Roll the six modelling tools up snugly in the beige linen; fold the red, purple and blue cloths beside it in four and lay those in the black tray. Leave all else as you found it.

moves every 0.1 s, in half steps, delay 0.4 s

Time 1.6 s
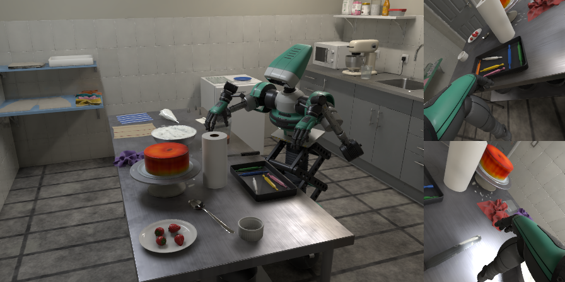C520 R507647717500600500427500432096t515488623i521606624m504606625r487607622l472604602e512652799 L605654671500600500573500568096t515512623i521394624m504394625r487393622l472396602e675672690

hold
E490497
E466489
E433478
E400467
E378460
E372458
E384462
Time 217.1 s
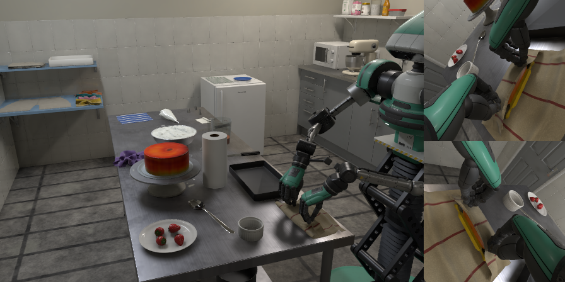C520 R578677568500600500435500424000t514541625i521550625m504550625r487547622l472549609e627626665 L587677540500600500597500477000t515458624i521448625m504450625r487450622l472448609e693637517

R515500507i499497499 L518500503
R517502507 L517502505
R517502505 L517502505
R517502505t501502499i500500499m500501500r500504500l501504500 L517502505r500496500l500498500
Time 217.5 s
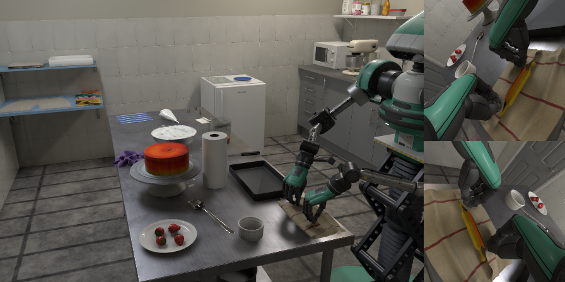C520 R581678570500600500435500424000t514542625i521550625m504550625r487547622l472549609e628627668 L590678541500600500597500477000t515458624i521448625m504450625r487453622l473451609e696638517

R515502507 L515502505l500496500
R513500506l500503500 L513500504
R507500504t501504499m500499500
hold
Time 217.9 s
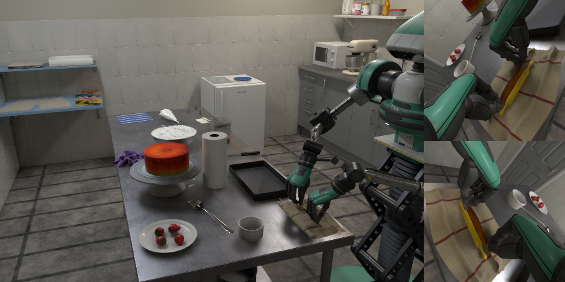C520 R584678571500600500435500424000t514542625i521550626m504550625r487547622l472549609e629628670 L594678542500600500597500477000t515458624i521448625m504450625r487453622l473451609e699638516

L500500500
hold
hold
hold
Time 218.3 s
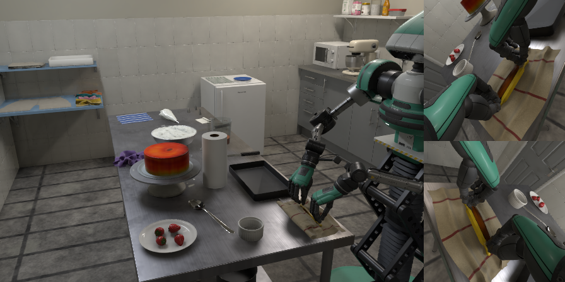C520 R587678572500600500435500424000t514540625i521549625m504550625r487551622l472553609e630628671 L596678543500600500597500477000t515458624i521448625m504450625r487449622l473447609e701639516

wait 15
R499494502 L500494500
R499488502 L499486497498502499500
R497478501 L497478497
R494474498503500497500 L495474496499502496500
R482478490509498492500 L482476497497502489500
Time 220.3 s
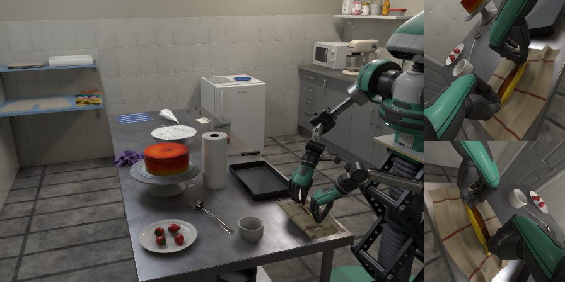C520 R587678572500600500435500424000t514540625i521549625m504550625r487551622l472553609e630628671 L596678543500600500597500477000t515458624i521448625m504450625r487449622l473447609e701639516

R474484483514498490500 L471482499495502484500
R472492483514498488500 L468490501495502482500
R479494485511498491500 L475494501496502486500
R490496493506498495500 L487496500498502493500
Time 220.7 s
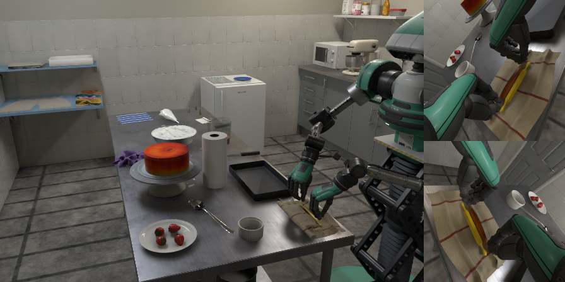C520 R585673571502600502435503424000t514540625i521549625m504550625r487551622l472553609e627626669 L595673542503600499597496476000t515458624i521448625m504450625r487449622l473447609e697637515

R499496497503500499500
L502498501500500500500
hold
hold
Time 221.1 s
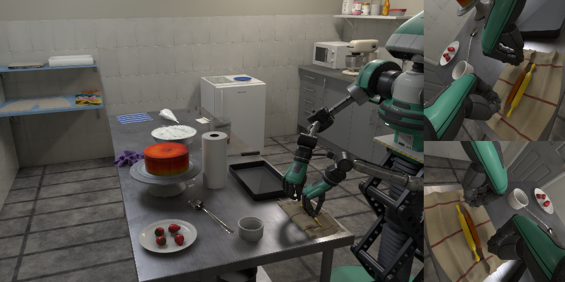C520 R581672569509599510437514424000t514540625i521549625m504550625r487551622l472553609e624623661 L590672542513599496596486474000t515458624i521448625m504450625r487449622l473447609e687634517

hold
Li500502499
Lt500503501i500493502m500502499r500501499
Lt500522504i500477504m501511483r502509490l502505497
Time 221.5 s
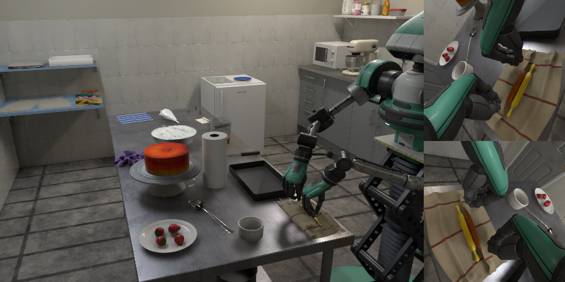C520 R581672569509599511437514424000t514540625i521549625m504550625r487551622l472553609e624622661 L590672542513599496596486474000t515458624i521448625m504450625r487449622l473447609e687634517

Lt499534503i498460502m502512464r503517470l508515483
Lt500544499i495460498m502504456r502511454l509517464
Lt501532497m501497471r500500458l503508458
Lt501522495i496484495r500493477
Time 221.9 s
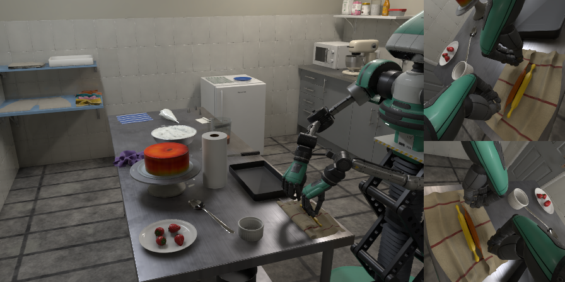C520 R581672569509599511437514424000t514540625i521549625m504550625r487551622l472553609e624623661 L590672542513599496596486474002t515464626i521439628m505454621r488452619l473448609e687634517

Lm500498496r500496493l499497488
Lm500498497r500499498l500499497
Lt500502500i500499500
Ll500500499
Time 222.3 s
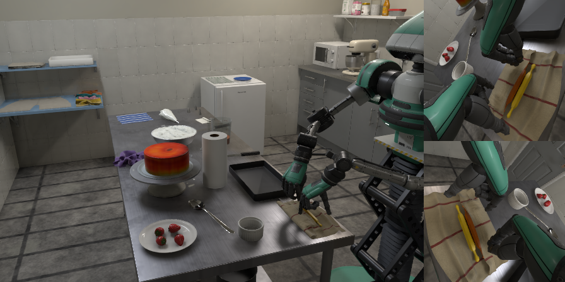C520 R581672569509599511437514424000t514540625i521550625m504550625r487551622l472553609e624623661 L590672542513599496596486474063t515507624i516399625m506458577r490461568l479463564e687634517

Rt501503499i500502501 Ll500500499
Rt500494501i500512503m501498498r500498498
Rt501481503i499532504m502488479r502488487l504494495 Ll500499499
Rt499463501i497541501m502489460r503483466l510484479
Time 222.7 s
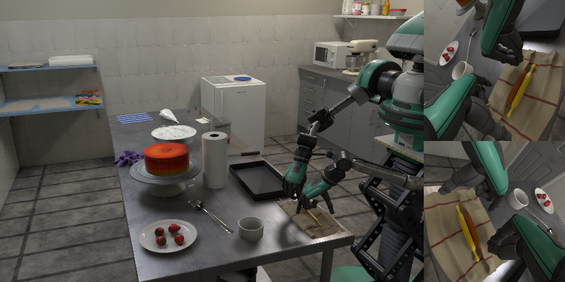C520 R581672569509599511437514424000t514540625i521550625m504550625r487551622l472553609e624623661 L590672542513599496596486474072t515512623i515394623m506456574r490460566l479462562e687634517

Rt501458498i496543496m502497457r502489456l508484461
Rt501470496i495527494m501504475r500502464l502494460 Ll500500499
Rt501481496r500505483l500503474
Rm500502497r500502495l499503490
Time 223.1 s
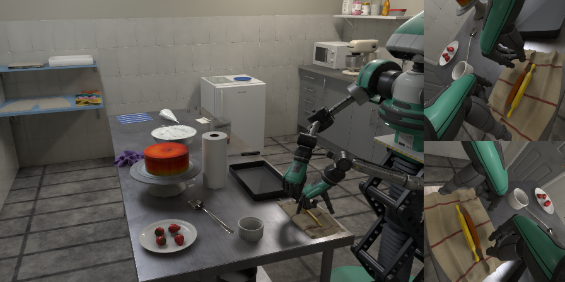C520 R581672569509599511437514424021t514522628i520579629m506538602r489538605l477544602e624623661 L590672542513599496596486474072t515512623i515394624m506456574r490460566l479461560e687634517

Rm500502497r500500498l500500498
Rt500498499l500500498
Rr500502497l500501498
Rt500504501i500488502l500501498 Lt500495501i500504501
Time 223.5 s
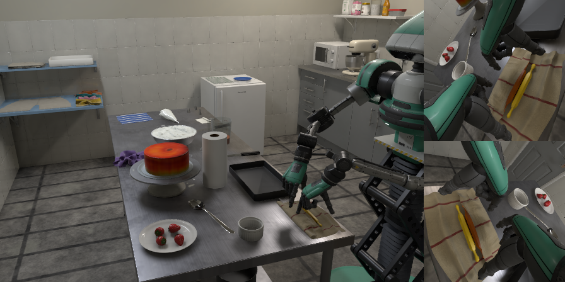C520 R581672569509599511437514424069t515490624i515605624m507542577r490538570l479539562e624623661 L590672542513599496596486474072t515512623i515394624m506456574r490460566l478461560e687634517

Rt500510501i500483502 Lt500490502i500510502
Rt500515501i500484501 Lt500488501i500511501
Rt500514500i500488500 Lt500487500i500513500
Rt500512500i500488500 Lt500490500i500511500
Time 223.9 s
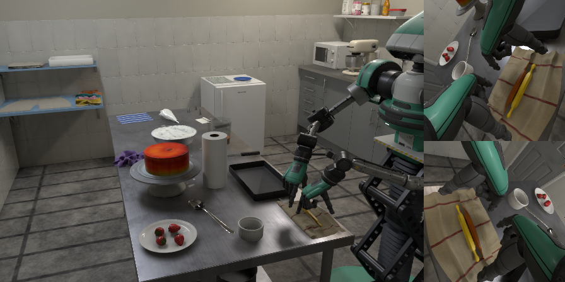C520 R581672569509599511437514424069t515489623i515603624m507543574r490540567l479539560e624623661 L590672542513599496596486474070t515511623i515396624m506456574r490460566l478461560e687634517

Rt500513500i500488500 Lt500489500i500512500
Rt500513500i500488500 Lt500488500i500513500
Rt500511500i500495500 Lt500489500i500512500
Rt500509500i500495500 Lt500490500i500511500
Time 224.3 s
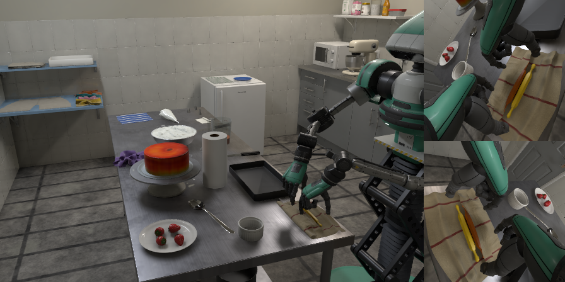C520 R581672569509599511437514424042t515506624i515583625m507543574r490540566l479539560e624623661 L590672542513599496596486474046t515495625i515412625m506456574r490460566l478461560e687634517

Rt500501500i500496500 Lt500491500i500505500
Rt501510498i502485497m500500498r500501498l500500498 Lt500501500
Rt500502500i500499500m499500500r500501500l501500500 Lt500490498i501513497m500500498r500500498l501499499
Rt500505499i500496499l501500500 Lt500497500i500502500m499500500r500499500l501500500
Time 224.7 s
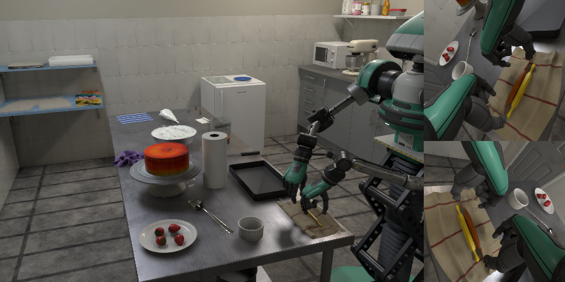C520 R581672569509599511437514424023t515520624i515572625m507543574r490540566l479539560e624623661 L590672542513599496596486474026t515482625i515427625m506456574r490460566l478461560e687634517

Rt501512497i501490497m500500498r500500498l500500498 Lt500491499i500507499m500500499r500500499l500500499
Rt499499501i499504501m501500500r500499500l500500501 Lt500501500i499495501m500500501r500500501l500500501
Rm500500501l500500501
hold
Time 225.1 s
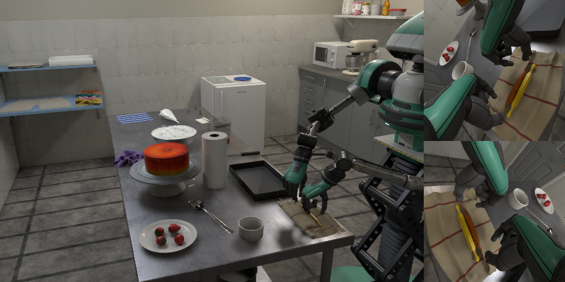C520 R581672569509599511437514424013t516526623i516565624m506543574r490541566l479539559e624623661 L590672542513599496596486474014t515474624i516435625m506456573r490460565l479461559e687634517

hold
hold
R506504500497494501500 L502506501501504503500
R512510502494490505500 L503512503503508505500
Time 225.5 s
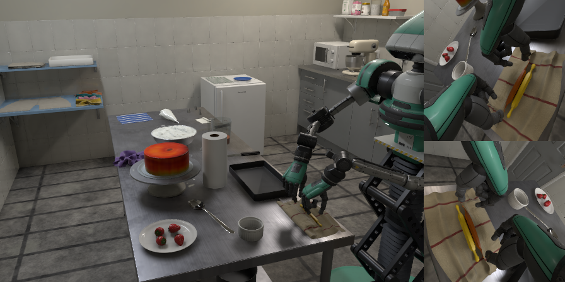C520 R581672569509599511437514424016t515525625i515569626m506543574r490540566l479539560e624623661 L590672542513599496596486474016t515475624i515432625m506456574r490460566l479461560e687634517

R514514502494490505500 L505516504502508507500
R512514502495492503500 L503518505502508507500
R506512500 L501516503
R502512501497498501500 L502512501
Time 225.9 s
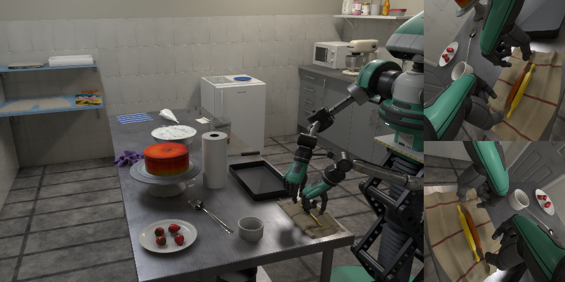C520 R582673569507599509440511421017t515524625i515569626m506543575r490540566l479539560e624623662 L590674542511599497595489471016t515475624i515431625m506456574r490460566l479461560e688635517

R500508500 L500508500
hold
hold
hold
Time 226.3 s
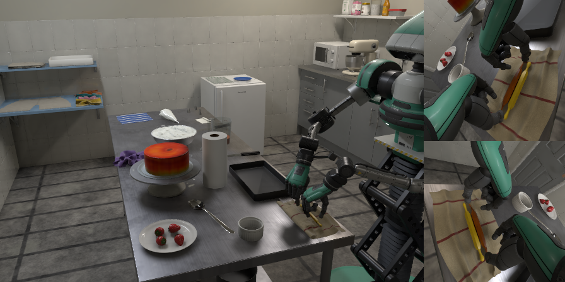C520 R583676569505600507442509419017t515524625i515569626m506543575r490540566l479539560e626625664 L590676543508600497594491468016t515475624i515431625m506456574r490460566l479461560e690636517

hold
R500500500
L502500501
L502502501
R500502500
hold
L500500500
R502500501
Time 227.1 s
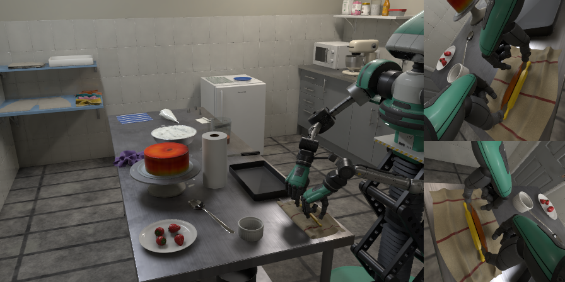C520 R583676569505600507442509419017t515524625i515569626m506543575r490540566l479539560e626625664 L590677543508600497594491468016t515475624i515431625m506456574r490460566l479461560e690636517

L500500500
R500500500 L500500500
hold
hold
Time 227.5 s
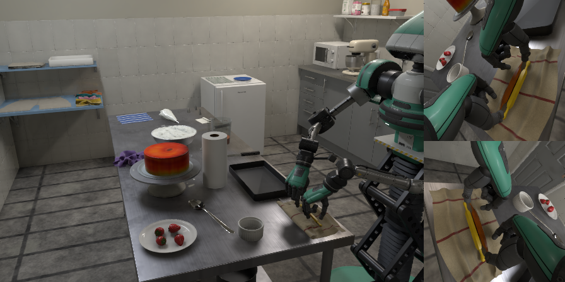C520 R583677569505600507442508419017t515524625i515569626m506543575r490540566l479539560e626625664 L590677543509600497594491468016t515475624i515431625m506456574r490460566l479461560e690636517

hold
R500500500 L500502500
R500504500 L500504500
R500506500 L502506501
R502506501 L502504501
L502502501
R504502501 L502502501
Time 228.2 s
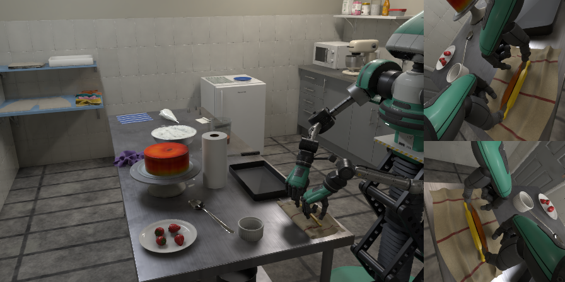C520 R583677569505600507442508419017t515524625i515569626m506543575r490540566l479539560e626625664 L590678543509600497594491468016t515475624i515431625m506456574r490460566l479461560e690636517

R505500504 L504502501
R507502504 L508500502
R509502505 L510500503
R511500504 L511500504
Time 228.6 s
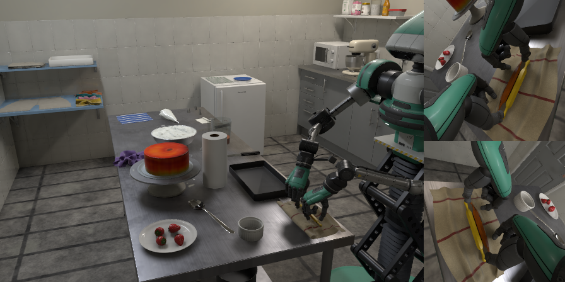C520 R584678569505600507442508419017t515524625i515569626m506543575r490540566l479539560e626625664 L591679543509600497594491468016t515475624i515431625m506456574r490460566l479461560e691636517

R511500504 L511500504
R511502504 L511500504
R511502504 L511502504
R511500504 L511502504
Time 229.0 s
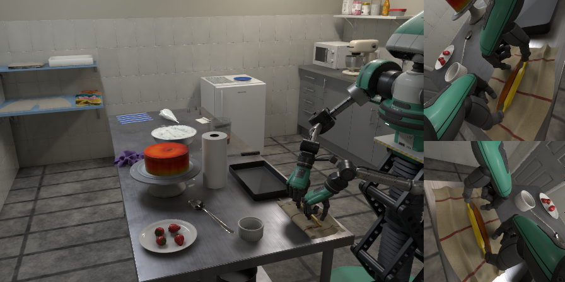C520 R585678570505600507442508419017t515524625i515569626m506543575r490540566l479539560e627626666 L592679543508600497594491468016t515475624i515431625m506456574r490460566l479461560e692637517

R511500504 L511500505
R511500504 L511500505
R508502502 L508502502
R503502503
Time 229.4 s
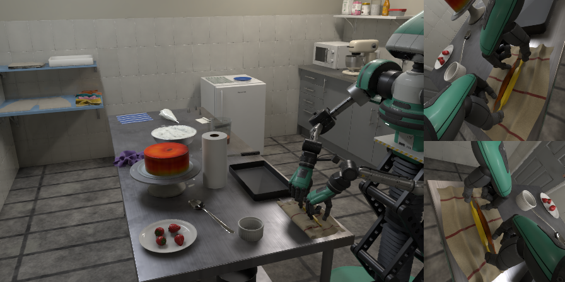C520 R587679570505600507442508419017t515524625i515569626m506543575r490540566l479539560e628627667 L595679544508600497594491468016t515475624i515431625m506456574r490460566l479461560e694637516

hold
L500498500
hold
R500496500 L500496500
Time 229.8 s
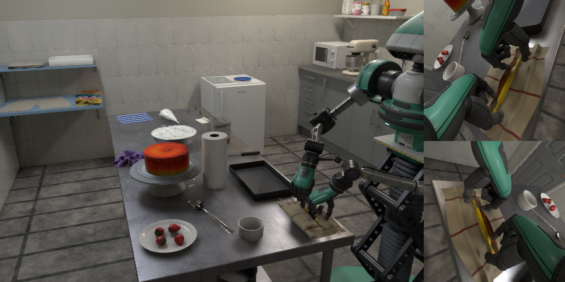C520 R589679571505600507442508419017t515524625i515569626m506543575r490540566l479539560e628627668 L596680545508600497594491468016t515475624i515431625m506456574r490460566l479461560e696637516

R499492497 L500492500
R495488496502500501500 L494488498502500501500
R487488496 L489488496
R481490494 L483490493
R477494493 L479494493
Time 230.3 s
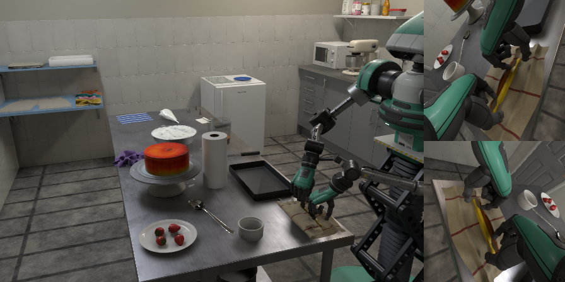C520 R589679571505600507442508419017t515524625i515569626m506543575r490540566l479539560e628627668 L596679545508600497594491468016t515475624i515431625m506456574r490460566l479461560e695637516

R480498492 L481500494
R485504495 L487504496
R490504497 L494504498
L498500499
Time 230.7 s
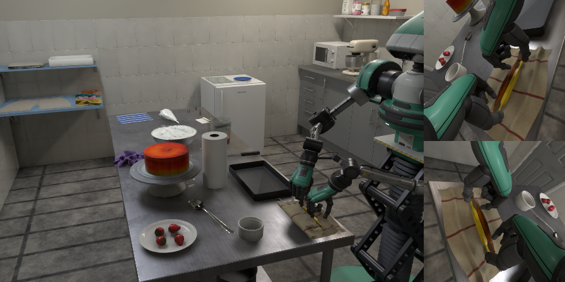C520 R586677570505600508442509419017t515524625i515569626m506543575r490540566l479539560e627626666 L594677544508600498594491468016t515475624i515431625m506456574r490460566l479461560e692636516

hold
hold
R500502500 L498502499
R500504500 L496504499
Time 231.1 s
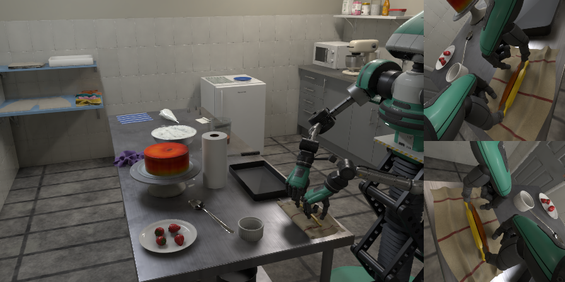C520 R583677569505600508442509419017t515524625i515569626m506543575r490540566l479539560e626625664 L591678543508600498594491468016t515475624i515431625m506456574r490460566l479461560e691636517

R500506500 L496506499
R500506500 L498506499
R502506501 L500504500
R502504501 L500504500
hold
